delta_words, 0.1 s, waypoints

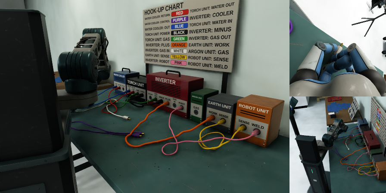R -463 363 970, -65 67 -37, -49 0 87, 12, tips 0 -14 158, -12 0 129, 0 17 157, 24 0 97. Base. Camera 391, -1 28 96, 100 2 0

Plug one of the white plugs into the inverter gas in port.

R right 26 up 15 near 19 tipaway 2 ccw 9 tipright 2 close 12t500508496i500500500m500490495r500500502 B500500501
